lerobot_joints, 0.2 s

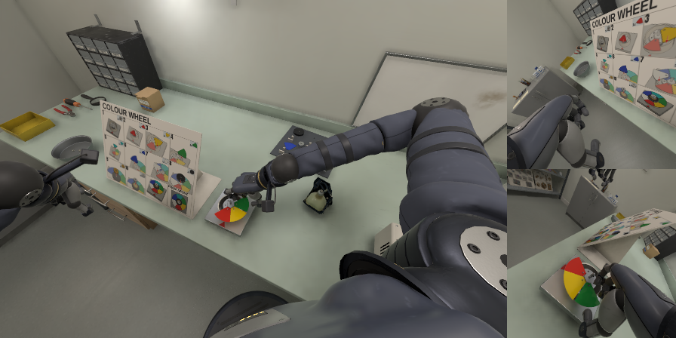R joints 86 58 -116 127 44 -34 42, 418 -130 59, 1 4 -100, 65 76 3, 31, tips 16 15 107, 16 78 108, 6 43 71, -10 41 61, -22 40 55. L joints 53 53 -49 122 39 -99 69, 519 259 179, 0 0 -100, -94 -34 0, 30, tips 16 -16 107, 16 -78 107, 6 -43 74, -10 -40 66, -21 -39 60. Torso joints 695. Head -24 50. Camera 120 -32 602, 59 -26 -77, -41 -91 0
{"right_j1.pos": 85.6, "right_j2.pos": 57.6, "right_j3.pos": -115.8, "right_j4.pos": 126.6, "right_j5.pos": 43.6, "right_j6.pos": -34.3, "right_j7.pos": 41.8, "right_grip.pos": 32, "right_thumb_x.pos": 15.8, "right_thumb_y.pos": 15.0, "right_thumb_z.pos": 107.4, "right_index_x.pos": 15.8, "right_index_y.pos": 78.4, "right_index_z.pos": 107.5, "right_middle_x.pos": 6.2, "right_middle_y.pos": 43.2, "right_middle_z.pos": 70.5, "right_ring_x.pos": -10.3, "right_ring_y.pos": 41.2, "right_ring_z.pos": 61.1, "right_little_x.pos": -21.7, "right_little_y.pos": 39.9, "right_little_z.pos": 55.3, "left_j1.pos": 52.6, "left_j2.pos": 52.7, "left_j3.pos": -48.8, "left_j4.pos": 121.7, "left_j5.pos": 39.3, "left_j6.pos": -98.7, "left_j7.pos": 69.4, "left_grip.pos": 31, "left_thumb_x.pos": 16.3, "left_thumb_y.pos": -16.0, "left_thumb_z.pos": 106.9, "left_index_x.pos": 15.8, "left_index_y.pos": -78.5, "left_index_z.pos": 107.5, "left_middle_x.pos": 6.0, "left_middle_y.pos": -43.4, "left_middle_z.pos": 73.9, "left_ring_x.pos": -9.6, "left_ring_y.pos": -40.1, "left_ring_z.pos": 65.9, "left_little_x.pos": -21.3, "left_little_y.pos": -39.3, "left_little_z.pos": 59.7, "t1.pos": 695.1, "pan.pos": -24.1, "tilt.pos": 49.9}

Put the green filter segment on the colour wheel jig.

{"right_j1.pos": 90.2, "right_j2.pos": 56.3, "right_j3.pos": -119.2, "right_j4.pos": 126.6, "right_j5.pos": 48.6, "right_j6.pos": -36.8, "right_j7.pos": 40.0, "right_grip.pos": 32, "right_thumb_x.pos": 15.7, "right_thumb_y.pos": 14.9, "right_thumb_z.pos": 107.3, "right_index_x.pos": 15.7, "right_index_y.pos": 78.2, "right_index_z.pos": 107.5, "right_middle_x.pos": 6.2, "right_middle_y.pos": 43.3, "right_middle_z.pos": 73.9, "right_ring_x.pos": -10.2, "right_ring_y.pos": 39.1, "right_ring_z.pos": 64.5, "right_little_x.pos": -21.8, "right_little_y.pos": 40.1, "right_little_z.pos": 57.6, "left_j1.pos": 52.7, "left_j2.pos": 52.7, "left_j3.pos": -48.7, "left_j4.pos": 121.7, "left_j5.pos": 39.4, "left_j6.pos": -98.8, "left_j7.pos": 69.3, "left_grip.pos": 32, "left_thumb_x.pos": 16.2, "left_thumb_y.pos": -15.9, "left_thumb_z.pos": 106.9, "left_index_x.pos": 15.4, "left_index_y.pos": -78.4, "left_index_z.pos": 107.4, "left_middle_x.pos": 6.0, "left_middle_y.pos": -43.6, "left_middle_z.pos": 73.8, "left_ring_x.pos": -9.6, "left_ring_y.pos": -40.2, "left_ring_z.pos": 65.9, "left_little_x.pos": -21.1, "left_little_y.pos": -38.5, "left_little_z.pos": 59.1, "t1.pos": 693.9, "pan.pos": -24.0, "tilt.pos": 50.0}
